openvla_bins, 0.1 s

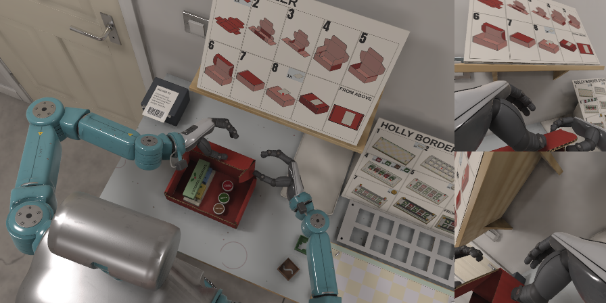R 99 30 1342, -92 -37 15, 40 -84 37, 46, tips 15 10 124, 21 70 126, 4 71 125. L 4 -19 1264, 75 38 55, -39 92 -11, 45, tips 12 -14 124, 21 -74 125, 4 -75 126. Base. Camera 2281, 0 -39 -92

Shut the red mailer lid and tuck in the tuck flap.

129 128 128 128 128 128 204 128 125 128 128 133 128 128 134 128 128 128 128 128 128 128 113 129 127 128 128 128 128 128 128 128 128 128 128
